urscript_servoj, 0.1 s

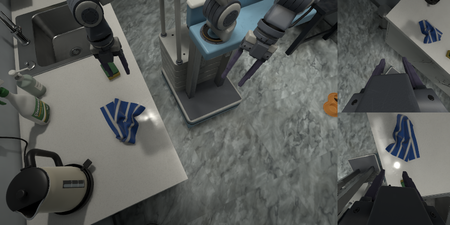R joints 84 23 96 0 61 -67, 327 -615 1130, 0 0 -100, -29 -96 0, 50. L joints -58 22 96 12 37 6, 539 -284 1164, 12 -43 -89, -71 -67 22, 49. Torso joints 795. Camera 754 -575 1630, -38 11 -92, 39 92 -5
servoj([1.4636, 0.3995, 1.6802, 0.0029, 1.0622, -1.1746]) # right
rq_move(96) # right
servoj([-1.0093, 0.3847, 1.6728, 0.2070, 0.6473, 0.1084]) # left
rq_move(99) # left
set_torso([0.795])

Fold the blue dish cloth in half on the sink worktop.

servoj([1.4787, 0.4787, 1.5414, 0.0028, 1.1219, -1.1109]) # right
rq_move(108) # right
servoj([-1.0602, 0.4943, 1.5422, 0.3405, 0.5784, -0.1338]) # left
rq_move(108) # left
